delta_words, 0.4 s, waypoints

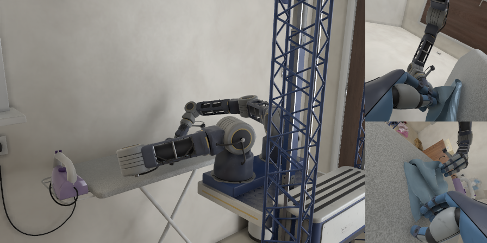R -19 601 1771, -23 97 4, -37 -5 -93, 26, tips 13 20 104, 17 59 105, 4 60 105, -10 60 102. L -36 564 1607, 29 67 68, -41 73 -55, 0, tips 11 -35 105, 18 -41 105, 4 -39 106, -10 -38 103. Camera 1498, 0 25 97, 100 0 0

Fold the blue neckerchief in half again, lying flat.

R left 1 down 5 open 2t500498501i500500500m500500500r500500500 Lt503484495i498508497m500505498r500500500
